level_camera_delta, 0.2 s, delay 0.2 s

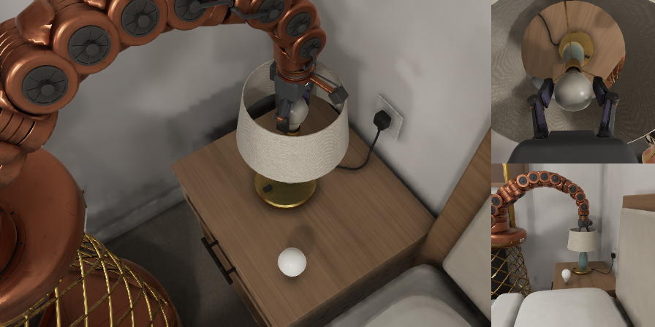R 54 859 655, 0 100 0, -55 0 -83, 69. Camera 1129, -4 85 53, 100 5 0

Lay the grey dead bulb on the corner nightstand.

R500500500500499500485
